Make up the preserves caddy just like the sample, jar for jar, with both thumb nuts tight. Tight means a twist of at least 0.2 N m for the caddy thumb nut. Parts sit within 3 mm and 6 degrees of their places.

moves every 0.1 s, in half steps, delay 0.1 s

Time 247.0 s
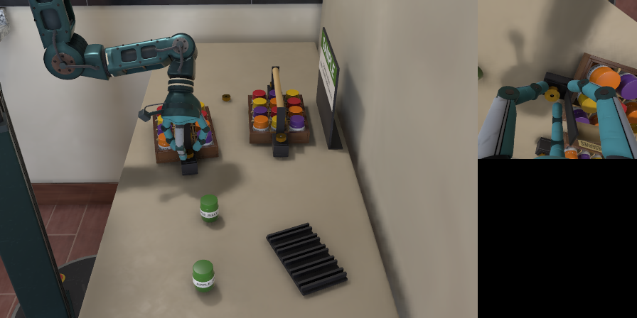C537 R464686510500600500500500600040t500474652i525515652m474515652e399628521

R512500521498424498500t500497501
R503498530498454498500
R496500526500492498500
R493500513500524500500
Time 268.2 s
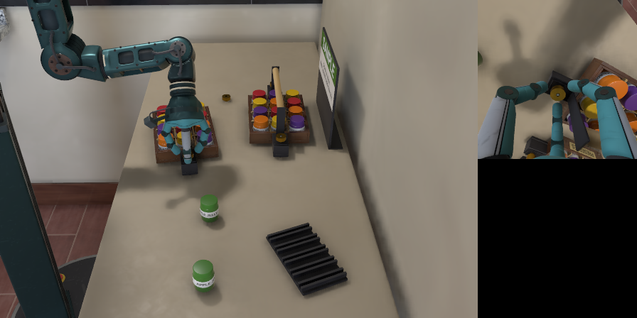C537 R465687508500600500484500599041t500473652i525515652m474515652e397628521

hold
hold
R506500504500474500500
R509500511500448500500
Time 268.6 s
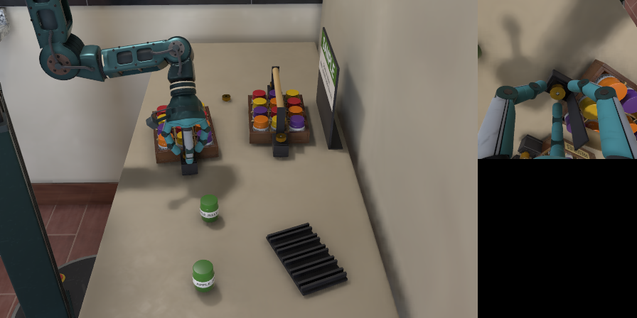C537 R466687509500600500481500598042t500471652i525515652m474515652e397628521

R508500523500450498500
R504500528500468498500
R496498524500498500500
R491498511500526500500
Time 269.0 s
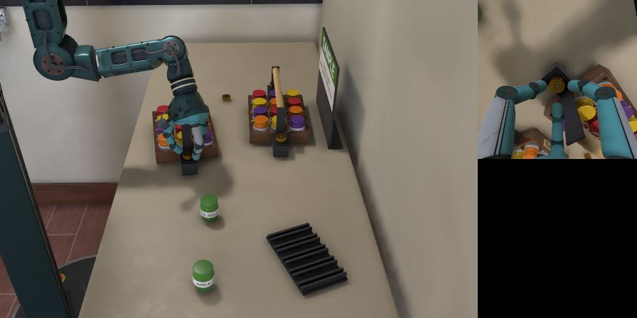C537 R467687513500600500451500587042t500471652i525515652m474515652e393628521

R488500499500544500500
R485500493500554500500
R478500496500558502500t500504499
R476502504500558502500t500506499
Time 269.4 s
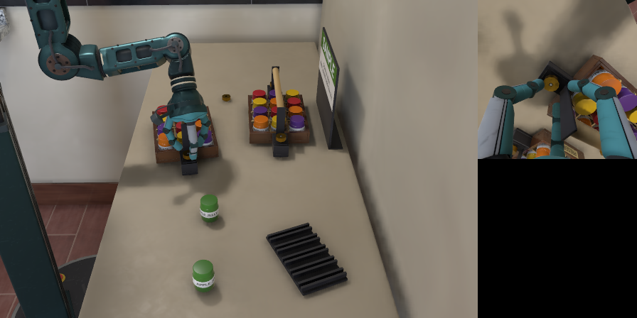C537 R466686514501600500476500597045t500466653i525515652m474515652e396628521

R478502502502552502500t500508498
R489500493502538502500t500510498
R504498478500502500500t500508498
R515500471500466500500t500502499
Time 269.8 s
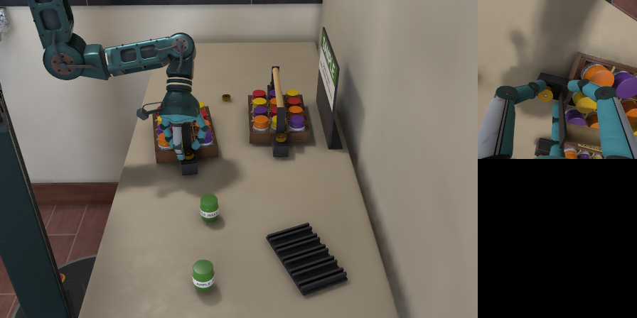C537 R462686513501600500511500599041t500472652i525515652m474515652e399628521

R514500479500454502500t500498500
R510500495500460500500t500496501
R506500503498476498500
hold
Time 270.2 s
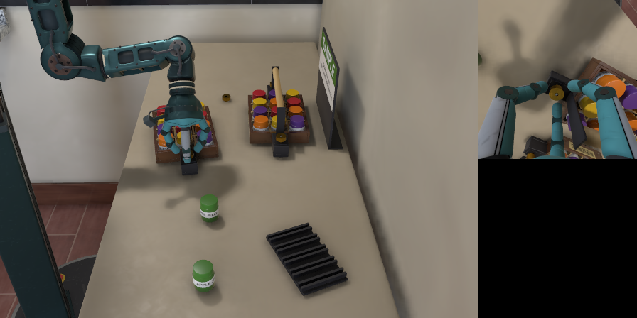C537 R465686509500600500485499599041t500472652i525515652m474515652e397628521

R500500502
hold
R500500498500494500500t500502500i499499500m502499500
R500504498502468502500t500504499i495497499m505497499
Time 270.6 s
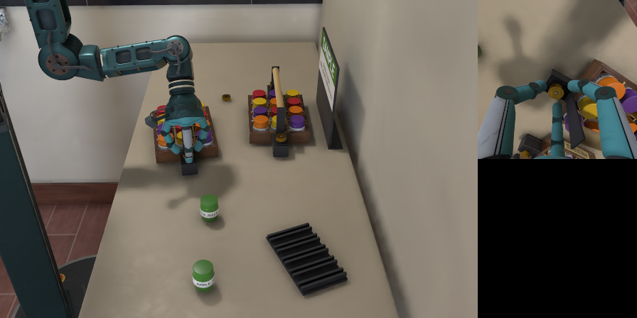C537 R465686509501600500481501598042t500471652i525515652m474515652e396628521

R500506498502444502500t500501500i499499500m501499500
R500504500500456500500t500504499i494497498m505497498
R500500500500482498500t500499501i501501501m499500501
hold
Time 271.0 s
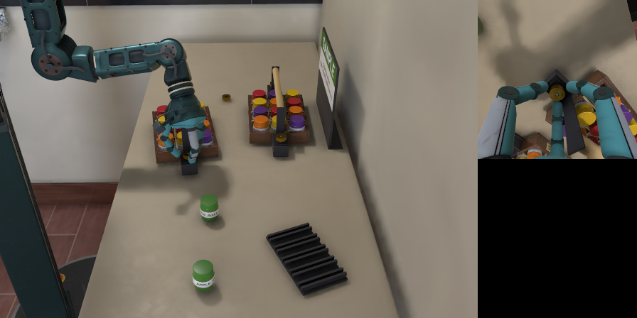C537 R465687509499600500454499589035t500474652i522513652m477513652e392628521

Ri503502501m498501501
Rt500503500i498499500m502499500
Rt500506500i495497500m505497500
hold
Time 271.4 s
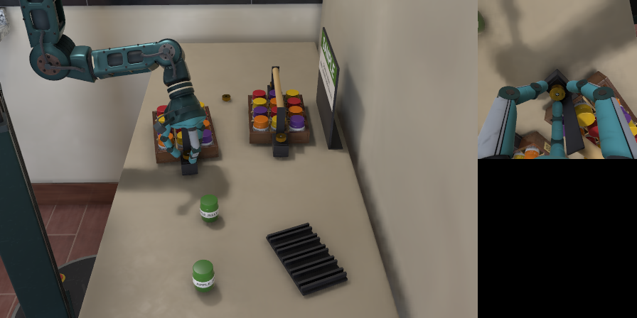C537 R466687509500600500453500588037t500473653i523513653m477513652e391628521

Rt500506500i495497500m504498500
Rt500506500i495497500m505497500
Rt500501500i495497500
Rt500502499i499499499m501499499
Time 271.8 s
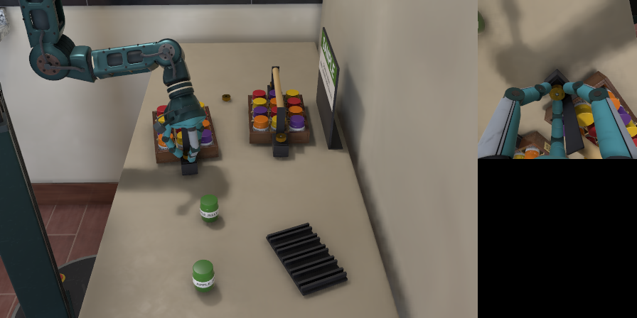C537 R466687509500600500453500588024t500480653i517510653m482510653e391628521

Rt500513493i485491491m515491491
Rt500525486i472484479m528484480
Rt500532479i463479469m536479470
Rt500531481i464479470m535480472
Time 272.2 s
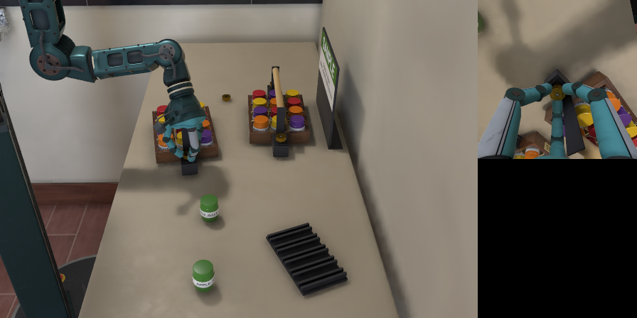C537 R466687509500600500453500588019t500482652i516509652m484509651e391628521

R498498502500504500500
R498498502500520500500
R498498502500536500500
R498498502500546500500
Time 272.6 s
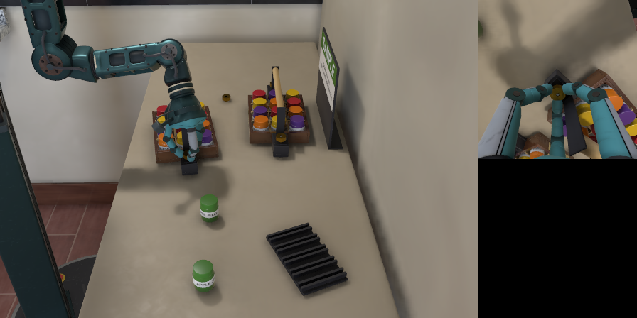C537 R466688509500600501462500592018t500483651i516509652m485509651e392628521

R498498502500548502500
R498498502500546502500
R498498504500540500500
R498498504500526500500
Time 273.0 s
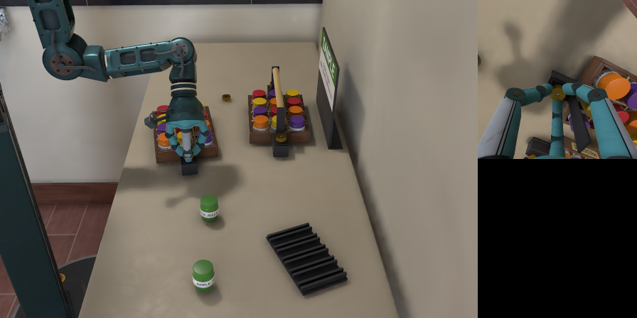C537 R466688509500600500494500600018t500483652i516509652m485509651e398628521

hold
hold
Rt500523487i471483479m527485481
R498496504t500508497i489494495m510494495
Rt500499500i500500501m499500500
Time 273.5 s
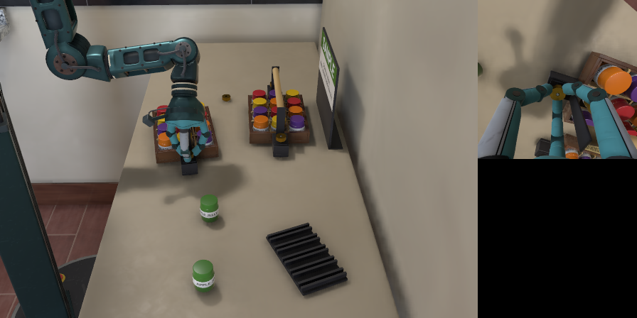C537 R466687509500600500501500600019t500482652i516509652m485509651e400628521

R498498504500496500500t500499500i501501500
R498500502500472500500t500499499i501501499m499501499
R498500502500448500500t500499499i502501499m499501499
R498500502500434500500t500498499i503502500m497502500
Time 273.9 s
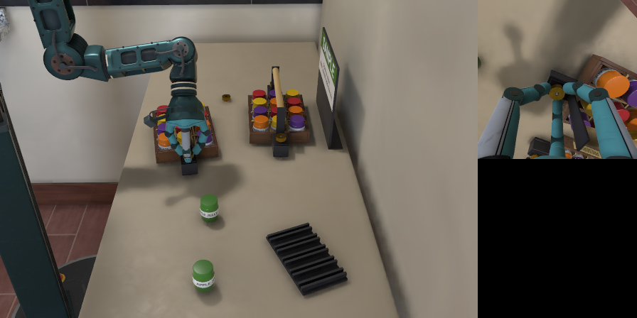C537 R466687509500600500488500599024t500479652i518510652m483510652e399628521

R500500500500436500500t500498499i503502500
R500500498500460498500t500498499
Rt500499500
Rt500499501i501501500m499501500
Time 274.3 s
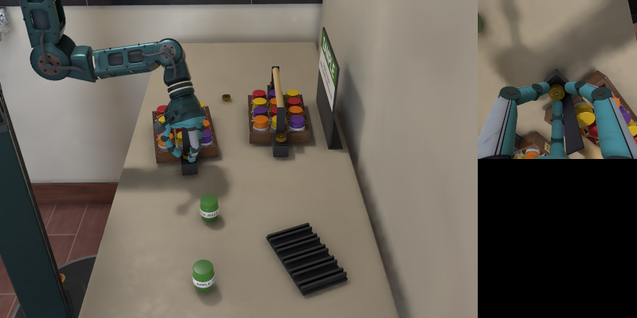C537 R465687509500600500453500588030t500476651i520512652m480511652e392628521

R500500500500500500500t500499501
R500500500m498501501
hold
Rt500502501i498499501m501499501
Rt500504500i496498500m504498500
Rt500505500
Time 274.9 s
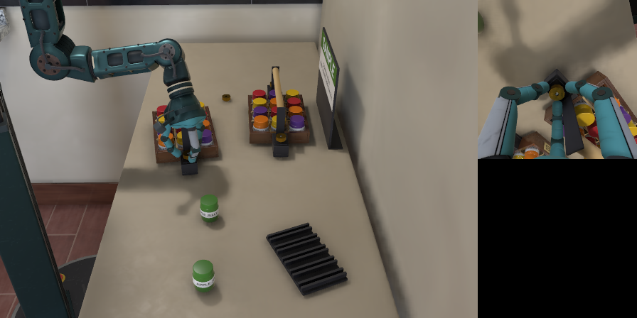C537 R465687509500600500453500588032t500476652i521512652m479512653e391628521

Rt500505500i495497500m505497500
Rt500499500i496498500m504498500
Rt500499500i501500500m504498500
Rt500507498i493496497m507496497
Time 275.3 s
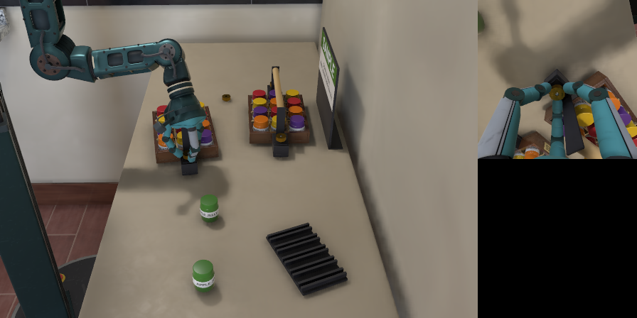C537 R465687509500600500453500588024t500479653i517510653m483510653e391628521

Rt500519492i478487487m521488487
Rt500525487i471483480m527484480
Ri472484481
Rt500522488
R500500502500502500500
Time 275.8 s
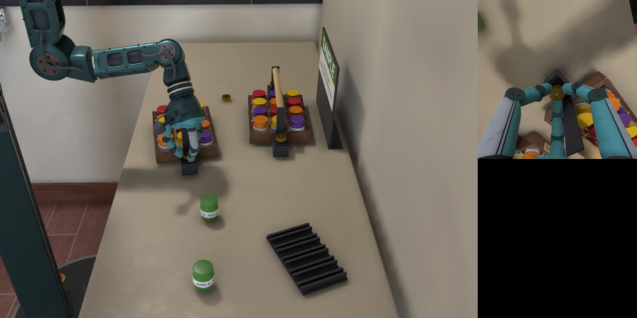C537 R465687509500600500453500588019t500481652i516509652m485509652e391628521

R500500502500514500500i473485482
R500498502500528500500
R502500500500534500500m526485482
R502500500500536500500t500525485i470483478m529483478
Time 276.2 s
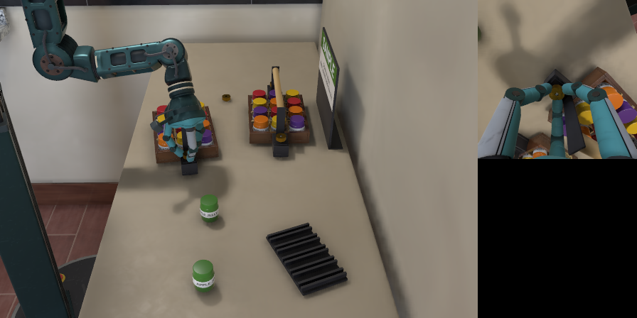C537 R466688509500600500465500594019t500481652i515509652m486508652e393628521

R500498500500536500500t500528483i468482475m531482475
R500500500500532500500t500531480i465480471m534481472
R500500498500520500500t500532480i466481472
R500498498i466481472
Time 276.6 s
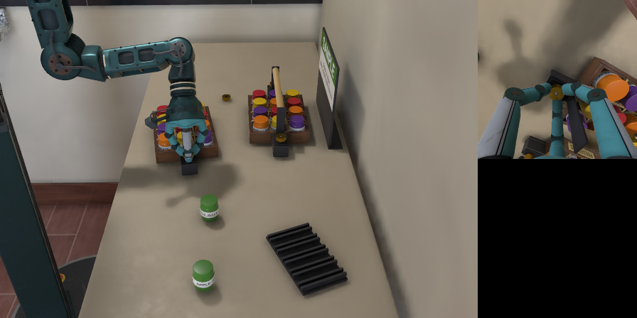C537 R466688509500600500488500599018t500480652i515508651m486508651e397628521

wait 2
Rt500517492i481489489m518489489
Rt500499500i499500500m501500500
Ri501500500m499500500
R500500498500498500500t500499500i501501500m499501500
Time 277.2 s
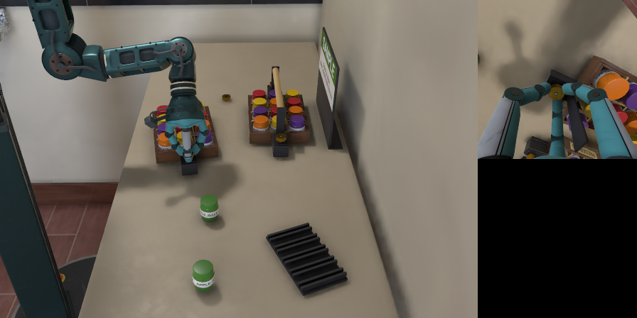C537 R466687510500600500489500599021t500479653i516509652m485508652e398628521

R500500498500480500500t500499499i501501499m499501499
R498500500500460500500t500498499i501501499m499501499
R498500500500450500500t500496500i504502500m495503500
R498500498500452500500i504503500
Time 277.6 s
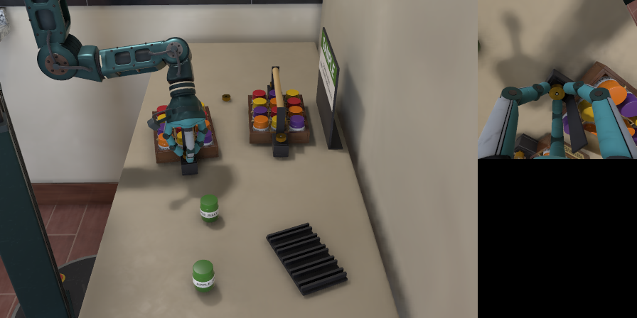C537 R466687509500600500470500595026t500477652i518511652m483510651e395628521

R500500498500470500500t500498501
Ri502501500
Rm499501500
hold
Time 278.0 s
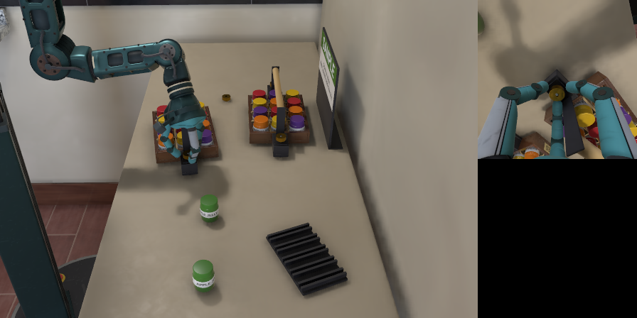C537 R465688509500600500453500588034t500474653i522513652m479512652e392628521

Rt500504500i498499501m502499501
Rt500506500i497498501m503498501
Rt500506499i496498500m504498500
Rt500506500i495497500m505497500
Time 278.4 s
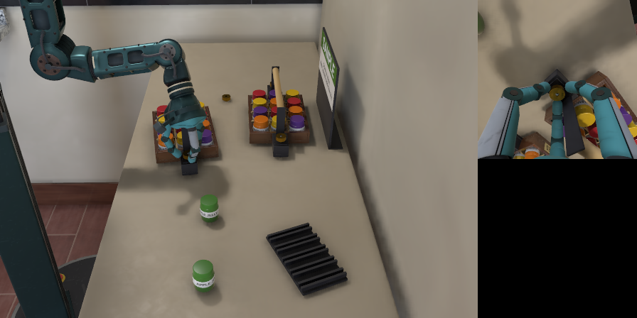C537 R466688509500600500453500589029t500478653i520512653m480511653e392628521

Rt500501500i495497500m505497500
Ri495497500m505497500
Rt500507497i493496497m507496497
Rt500520490i479488486m521488486
Rt500531482i467481474m533481473
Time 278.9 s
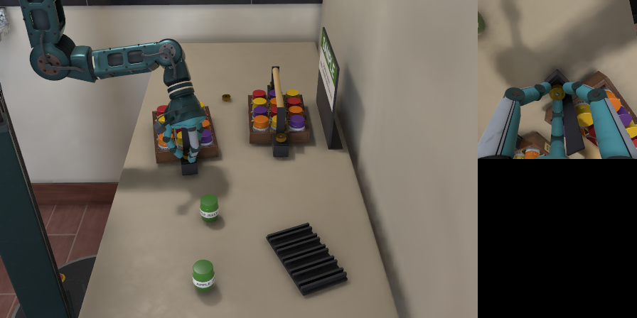C537 R466687509500600500453500589022t500479653i517510653m484509654e392628521

Rt500533480i464479470m536479469
hold
R500498502500502500500
R500498502500514500500t500531481
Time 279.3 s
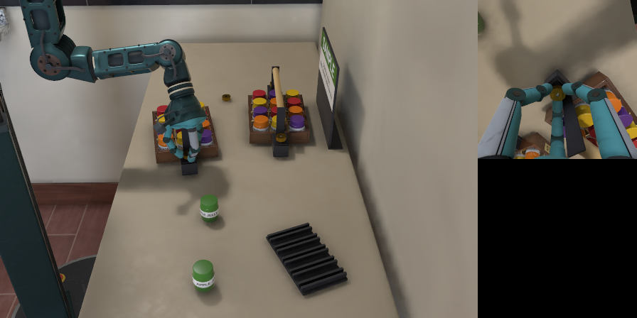C537 R466688509500600500454500589019t500482652i515509652m485509652e392628521

R500498502500528500500
R500498502500534500500
R502498502500536500500
R502498502500536500500
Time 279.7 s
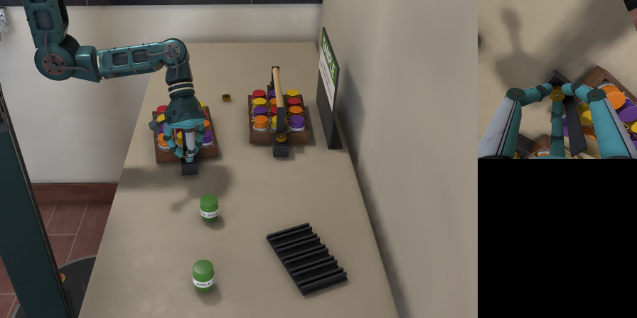C537 R465688509500600500471500596018t500483652i515508652m484509652e394628521

R502498502500534500500
R502498502500522500500
hold
hold
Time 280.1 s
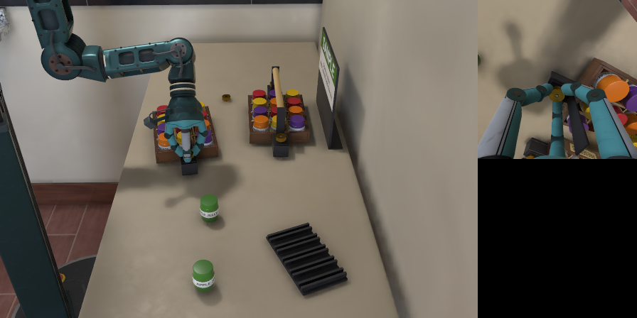C537 R465688509500600500489500599018t500483652i514508652m484509652e398628521

Rt500523487i473485480m529482479
R504496502t500508497i490494495m511493495
Rt500499500i501500500m500500501
R504494502t500499500m499500500
R504486502t500499499i501501499m499501499
R502478500t500499499i501500499m498501499
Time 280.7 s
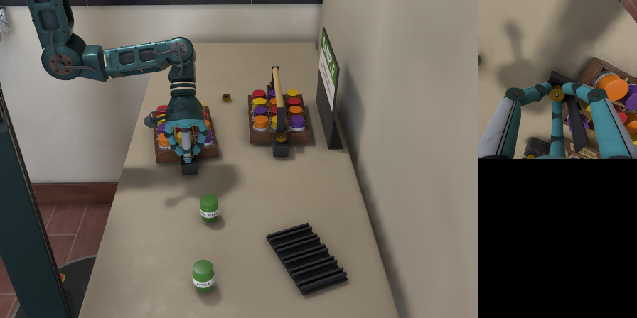C537 R465687509500600500489500599023t500480653i517510653m482510654e398628521

R502472500t500496499i504502499m495503499
R500468498t500491500i508505500m492504500
R498460500
R498450502502500500500
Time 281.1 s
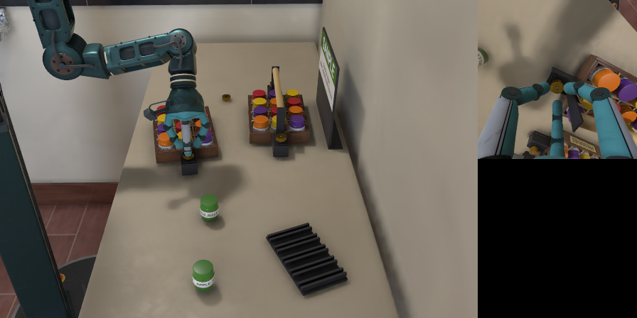C537 R466681509500600500490500599032t500476652i520511652m479512652e398628521

R496428506502496500500
R491408509500490500500
R480414526500478500500
R468434543500462502500
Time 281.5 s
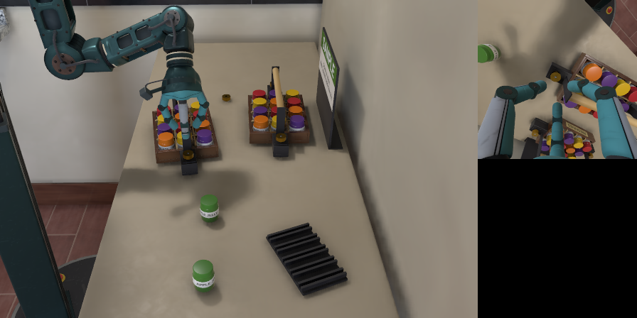C537 R465667510500600500486500599041t500471652i525514652m475515652e399628521

R461466557500450502500
R459490561500444500500
R460502563500442500500
R464502563502440500500
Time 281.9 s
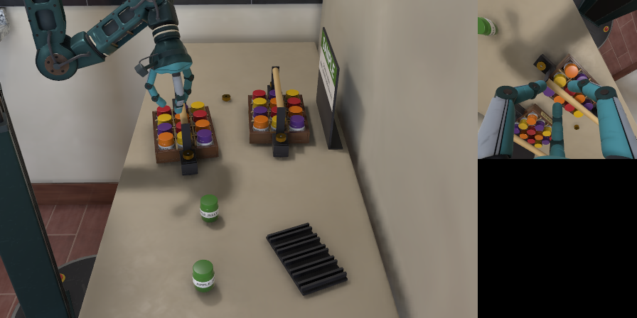C537 R457658521500600500455500589042t500471652i525514652m474515652e392628520

R474502566502440502500
R486502571502442502500
R505502583502444500500
R522502592502448500500
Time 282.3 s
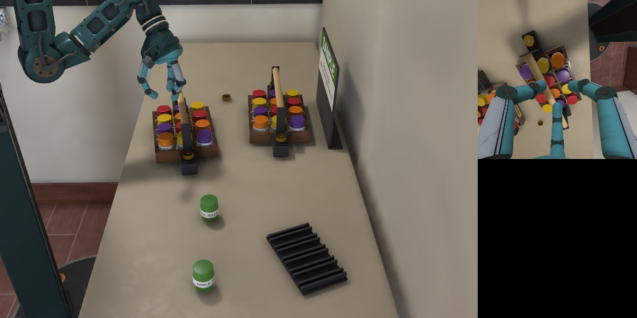C537 R451658535499600499421500561042t500471652i525514652m474515652e386628516

R538502596502458500500
R548500592502466500500
R554498591502474500500
R557500589502480500500
